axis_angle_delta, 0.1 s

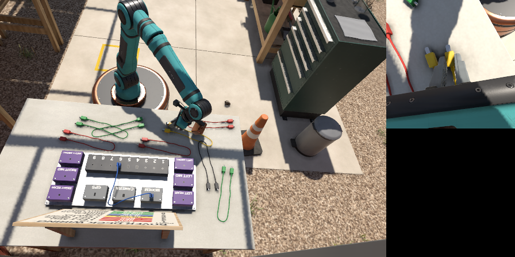R 503 399 866, -7 -52 -85, -99 14 -1, 16. Camera 1151 457 1889, -53 4 -85, -15 98 14

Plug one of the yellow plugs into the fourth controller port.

position: 1.1 3.1 4.6; rotation: 0.75 -0.21 -0.63 12.4; gripper: 0.0
